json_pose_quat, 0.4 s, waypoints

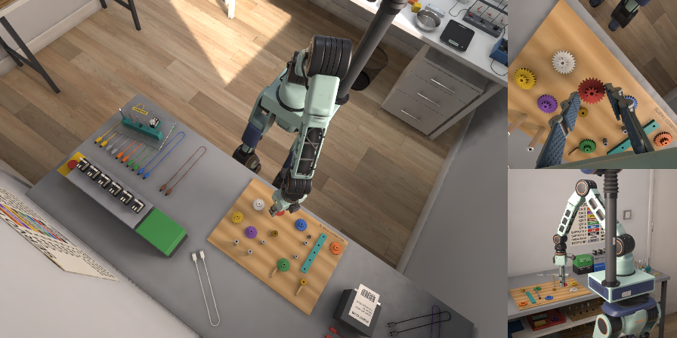R 399 196 89, 0 0 -100, -86 50 0, 50. Base. Camera 781 187 1173, -39 -14 -91, -56 82 11
{"arm": {"position": [0.399, 0.196, 0.089], "rotation": [0.001, -0.498, 0.867, 0.001], "gripper": 0.050}, "base": [0.000, 0.000, 0.000]}

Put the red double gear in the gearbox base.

{"arm": {"position": [0.404, 0.053, 0.130], "rotation": [0.000, -0.494, 0.869, -0.002], "gripper": 0.044}}
